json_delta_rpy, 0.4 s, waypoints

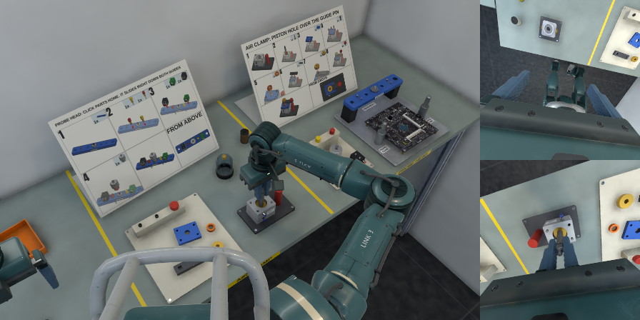R 441 -432 954, 0 0 -100, 2 100 0, 13. L 354 137 1202, 0 0 -100, 0 -100 0, 110. Base. Camera -74 -2 1860, 54 -37 -76, -57 -82 0

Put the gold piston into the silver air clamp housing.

{"right": {"position": {"x": 0.0, "y": 0.0, "z": -16.0}, "rotation": {"roll": 0.0, "pitch": -0.1, "yaw": 0.0}, "grip": 0.00}, "left": {"position": {"x": -0.5, "y": -0.7, "z": 0.0}}, "base": {"forward": -0.7, "left": -0.2, "turn_left": 0.0}}
